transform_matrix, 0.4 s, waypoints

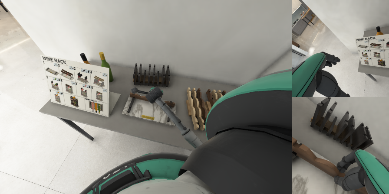R 425 -266 45, 5 0 -100, 75 -66 3, 7, tips 15 35 124, 23 57 126, 7 58 124, -10 43 56, -22 42 51. L 484 356 517, 0 0 -100, -100 0 0, 96, tips 15 12 123, 21 -106 124, 4 -106 125, -13 -107 122, -28 -104 102. Base. Head -27 50. Camera 92 -34 603, 53 -29 -80, -45 -89 3
right matrix: 0.663 0.747 0.046 0.425 0.748 -0.664 0.000 -0.266 0.031 0.034 -0.999 0.045; gripper: 0.007; thumb: 0.015 0.035 0.124; index: 0.023 0.057 0.126; middle: 0.007 0.058 0.124; ring: -0.010 0.043 0.056; little: -0.022 0.042 0.051
left matrix: -0.001 -1.000 0.000 0.484 -1.000 0.001 -0.002 0.356 0.002 0.000 -1.000 0.517; gripper: 0.096; thumb: 0.015 0.012 0.123; index: 0.021 -0.106 0.124; middle: 0.004 -0.106 0.125; ring: -0.013 -0.107 0.122; little: -0.028 -0.104 0.102
base: 0.000 0.000 0.000
head: -0.470 0.873

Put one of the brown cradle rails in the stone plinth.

right matrix: 0.647 0.762 0.030 0.424 0.762 -0.648 0.015 -0.265 0.030 0.013 -0.999 0.045; gripper: 0.000; thumb: 0.016 0.046 0.121; index: 0.023 0.051 0.123; middle: 0.006 0.054 0.123; ring: -0.010 0.042 0.056; little: -0.021 0.041 0.051
left matrix: -0.001 -1.000 -0.001 0.484 -1.000 0.001 -0.001 0.356 0.001 0.001 -1.000 0.517
head: -0.468 0.872
